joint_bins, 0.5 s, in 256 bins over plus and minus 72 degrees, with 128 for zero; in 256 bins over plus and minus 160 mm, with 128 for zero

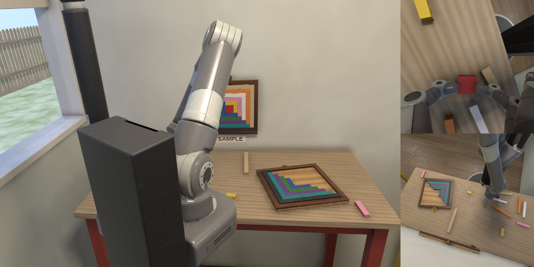R joints -11 41 41 129 -61 45 -108, 309 258 863, -7 -15 -99, -99 -13 9, 32, tips 0 -29 158, 30 123 158, 0 26 160, -30 123 158. Torso joints 805. Base. Camera -383 -481 1573, 66 63 -40, 67 -74 -6

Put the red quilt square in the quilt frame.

132 123 133 129 133 132 122 28 128 129 128 128 122 133 128 128 128 128 122 133 128 128 128 128
